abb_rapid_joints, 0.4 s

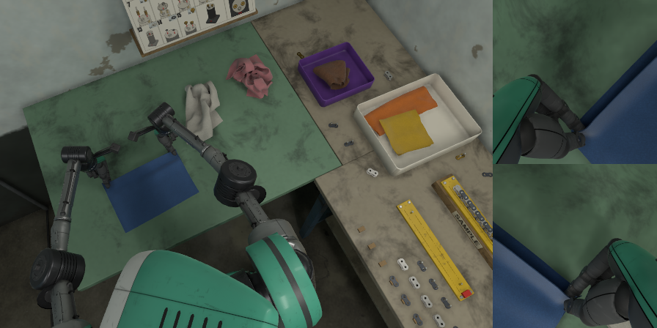R joints 70 6 -62 30 55 -75 14, 602 -115 842, -49 -7 -87, 86 12 -50, 0, tips 11 38 125, 18 47 124, 6 44 67, -10 42 59, -22 41 54. L joints 65 10 -58 41 50 -78 17, 589 118 841, -50 7 -87, -86 11 50, 0, tips 11 -39 125, 17 -50 125, 7 -44 66, -10 -41 59, -21 -41 54. Torso joints 312. Base. Camera -13 -105 2042, 35 -17 -92, -44 -90 0
T_ROB_R: MoveAbsJ [69.6,5.6,-61.9,30.3,54.9,-74.6,13.7], vmax, fine, tool0;
T_ROB_R: g_MoveTo 0.0;
T_ROB_R: Set_thumb [11.3,38.0,124.9];
T_ROB_R: Set_index [17.7,47.1,124.3];
T_ROB_R: Set_middle [6.4,43.9,66.7];
T_ROB_R: Set_ring [-9.7,42.1,59.2];
T_ROB_R: Set_little [-21.6,40.5,53.6];
T_ROB_L: MoveAbsJ [65.4,9.6,-57.9,40.6,50.0,-78.3,17.4], vmax, fine, tool0;
T_ROB_L: g_MoveTo 0.0;
T_ROB_L: Set_thumb [10.9,-39.4,125.3];
T_ROB_L: Set_index [16.8,-50.4,125.2];
T_ROB_L: Set_middle [6.7,-44.5,66.2];
T_ROB_L: Set_ring [-9.8,-41.5,59.2];
T_ROB_L: Set_little [-21.5,-40.9,53.5];
Set_torso [311.5];
Set_base [0.0,0.0,0.0];

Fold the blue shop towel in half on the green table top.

T_ROB_R: MoveAbsJ [67.8,9.7,-62.0,39.2,54.4,-77.1,17.2], vmax, fine, tool0;
T_ROB_R: Set_thumb [15.1,39.3,124.4];
T_ROB_R: Set_index [15.8,57.0,125.8];
T_ROB_R: Set_middle [6.4,43.9,73.5];
T_ROB_R: Set_ring [-9.6,39.4,64.0];
T_ROB_R: Set_little [-21.2,38.2,58.2];
T_ROB_L: MoveAbsJ [63.9,12.5,-57.7,47.1,49.8,-80.5,19.9], vmax, fine, tool0;
T_ROB_L: Set_thumb [14.8,-38.4,124.4];
T_ROB_L: Set_index [15.7,-56.7,125.4];
T_ROB_L: Set_middle [6.2,-43.9,73.1];
T_ROB_L: Set_ring [-9.8,-41.4,63.8];
T_ROB_L: Set_little [-21.0,-38.2,58.0];
